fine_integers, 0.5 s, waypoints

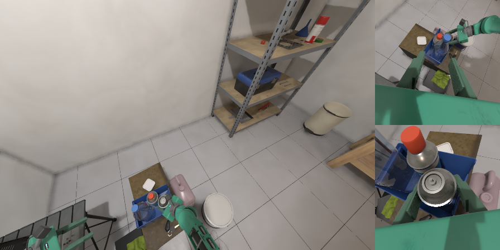R 415 154 137, 38 65 -66, 86 -51 0, 67. L 286 378 424, 52 -49 -70, -68 -73 0, 52. Base. Head 0 50. Camera 277 0 1040, 64 0 -77, 0 -100 0
41547,15369,13652,-22060,-12626,-10009,6655,28583,37834,42405,24745,-9788,10368,5239,0,0,0,17,8714

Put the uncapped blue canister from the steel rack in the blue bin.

41554,15373,13643,-22066,-12625,-9995,7996,28588,37838,42403,24745,-9800,10384,5239,20,-4,0,33,8722
